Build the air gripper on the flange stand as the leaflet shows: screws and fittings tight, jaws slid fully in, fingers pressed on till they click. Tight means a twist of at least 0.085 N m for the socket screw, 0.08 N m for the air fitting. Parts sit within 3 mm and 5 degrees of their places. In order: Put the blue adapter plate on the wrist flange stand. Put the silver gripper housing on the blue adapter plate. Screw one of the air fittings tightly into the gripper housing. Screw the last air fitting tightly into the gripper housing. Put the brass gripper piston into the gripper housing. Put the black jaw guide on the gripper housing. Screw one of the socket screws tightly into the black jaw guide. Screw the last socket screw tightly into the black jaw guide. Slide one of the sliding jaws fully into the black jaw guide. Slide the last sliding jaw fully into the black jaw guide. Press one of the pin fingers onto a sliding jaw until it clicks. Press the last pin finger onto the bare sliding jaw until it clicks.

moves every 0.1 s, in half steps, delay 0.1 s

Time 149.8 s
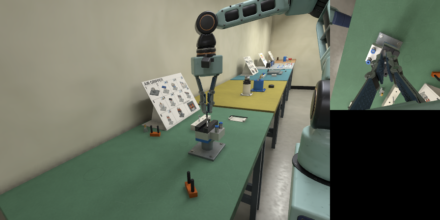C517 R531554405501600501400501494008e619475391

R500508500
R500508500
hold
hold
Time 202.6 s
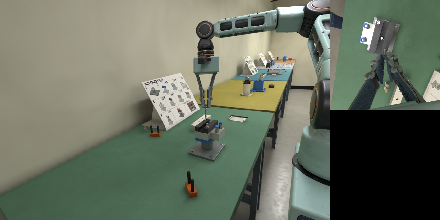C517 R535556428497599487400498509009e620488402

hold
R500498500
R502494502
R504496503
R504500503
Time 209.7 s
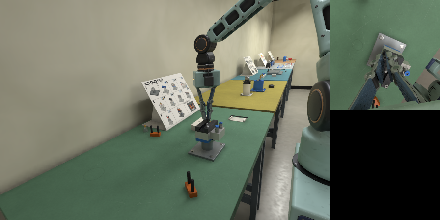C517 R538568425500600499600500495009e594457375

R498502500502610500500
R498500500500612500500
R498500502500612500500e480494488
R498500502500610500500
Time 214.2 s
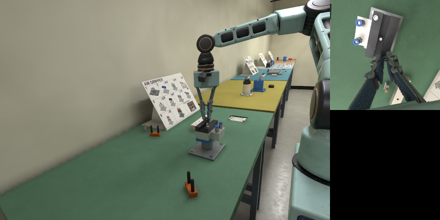C517 R536568427501600500400501509009e620486401

hold
hold
R500500500500546500500e494482491
R500500500500594500500
R500500500500612500500e478452469
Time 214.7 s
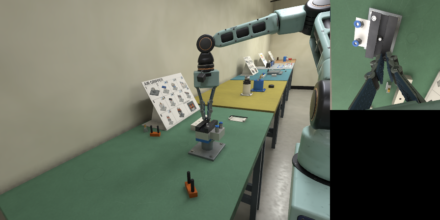C517 R536568427501600500403501522009e619484400

R500500500500610498500
R500500500500610498500e472454466
R500500502500612500500
R500500502500612500500
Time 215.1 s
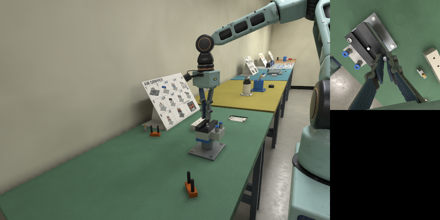C517 R537568427501600499452501588009e614474393

R500500500500610498500e464458464
R500500500500610498500
R500500500500608500500e462466466
R500500500500610500500
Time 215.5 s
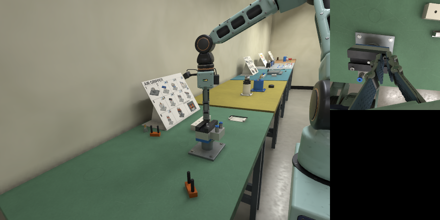C517 R538568427500600499534501594009e606465385

R500500500500612498500e461472468
R498500500500612498500
R498500500500612500500
R498500500500610500500e469482473
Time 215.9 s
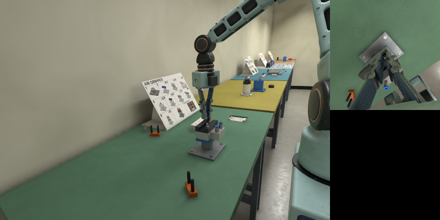C517 R538569426499600499593501536009e598458378

R498498500500610498500
R498498500500608500500e474488479
R500498500502612500500
R500498500500612500500
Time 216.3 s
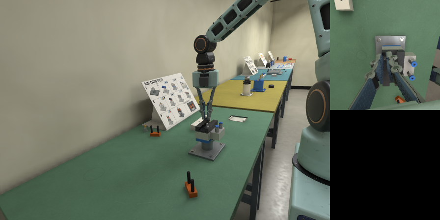C517 R537569425499600499589501455009e591455372

R500500500500612498500e480494486
R500500498500612498500
R500500498500608500500
R500500500500608500500
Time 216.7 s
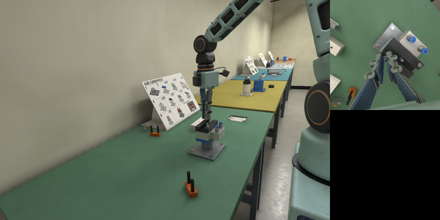C517 R536569425499600500524501403009e586454369

R500500500500602500500e487496491
R500498500500564500500
R500498500500522500514
R500498500500502500509
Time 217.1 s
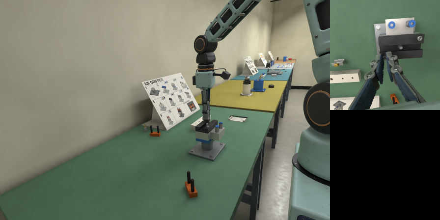C517 R535569425499600501457500410009e583453367

hold
hold
hold
hold
R500502500500454500500
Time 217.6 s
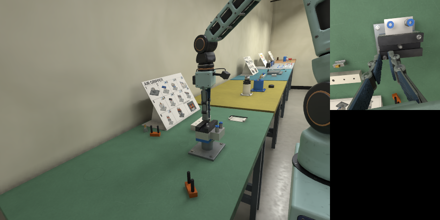C517 R535568425499600501456500410018e583453367

R500502500500406500500
R500500500500390500500e520504514
R500500500500390500500
R500500500500390500500
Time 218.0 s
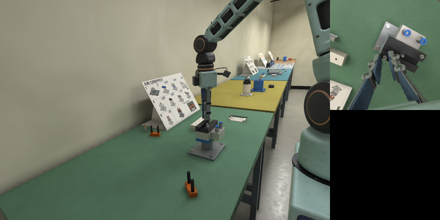C517 R536568425499600500520501402018e585453368

R498500500500388500500e524508515
R500498502500390500500
R502500502500388500500
R500500500500388500500e531510520
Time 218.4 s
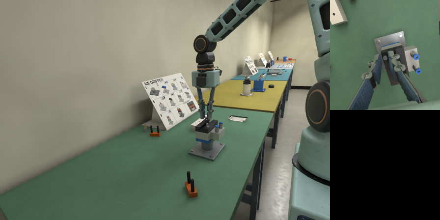C517 R537568425499600500587501450018e590455372

R500500498500388500500
R502500500500390500500
R500502500500390500500e537520530
R500502500498388500500
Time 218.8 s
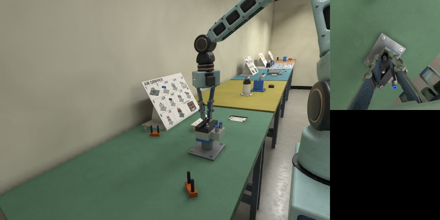C517 R538568426500600500594501533018e596457376

R502500500498390500500
R500500498500390500500e539530532
R500500498500390500500
R500500500500388500500
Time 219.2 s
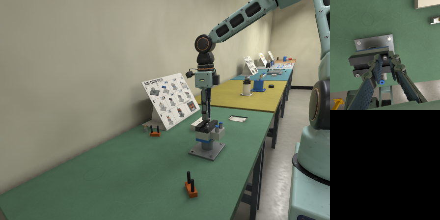C517 R538568427500600499538501592018e605463383

R498500502500390500500e537542540
R498502500500390500500
R500502500500390500500
R500502500500388500500e528550536
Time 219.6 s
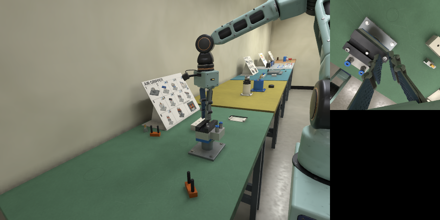C517 R537568427501600500456501590018e613472391

R500502500500388500500
R500502500500390500500
R500502498500398498500e516546532
R500502500500434498500
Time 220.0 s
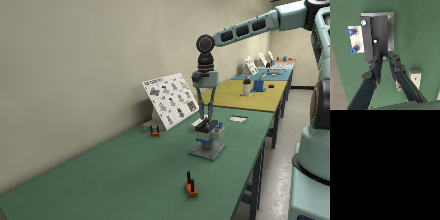C517 R536569427501600500404501528018e619482398

R500502500500478500482
hold
hold
hold
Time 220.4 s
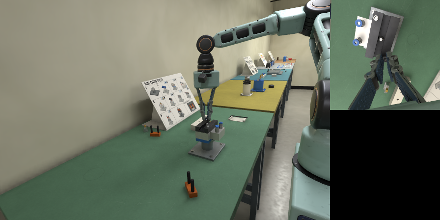C517 R536569427501600501400501509010e620486401

hold
hold
hold
hold
R500498500500546500500
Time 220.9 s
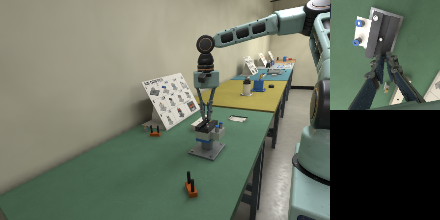C517 R536569427501600501400501509009e620486401

R500498500500594500500
R500498500500610500500e479454469
R502498500500610500500
R500498500500610500500
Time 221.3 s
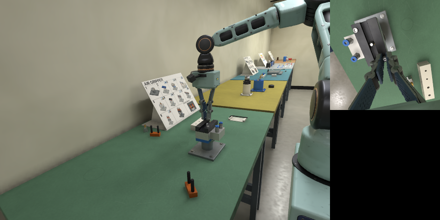C517 R536569427501600500421501561009e617479396

R500498500500610500500e470456466
R500498500500610500500
R498500500500610500500e464460466
R498500500500610498500
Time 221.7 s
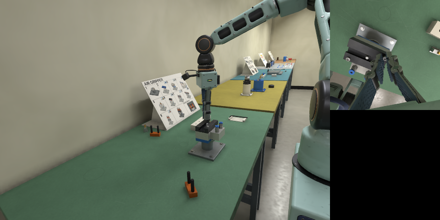C517 R537569427500600499503501600009e611469389

R500500498500610500500
R500500498500610500500e464470466
R500500500500612500500
R500500500500610500500
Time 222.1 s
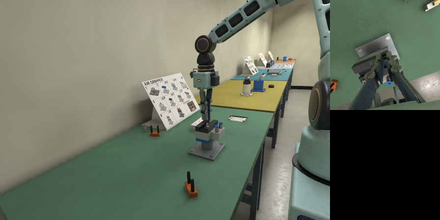C517 R538569426499600499577501564009e602461381

R498500500500610500500e464480475
R498500500500612500500
R498500498500612500500
R498500498500610500500e473490480
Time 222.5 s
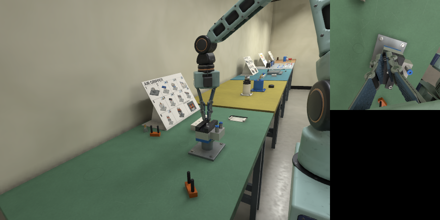C517 R538569425499600500599501485009e594456375

R498500500500612500500
R498500500500610500500
R498500500500608500500e480494488
R500500500500610500500
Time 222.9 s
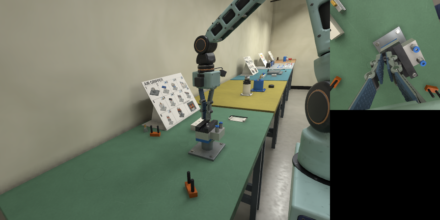C517 R537569425499600501554501416009e588454370

R500500500500612500500
R500500500500610500500
R498500500500602500500e489498494
R498500500500564500500
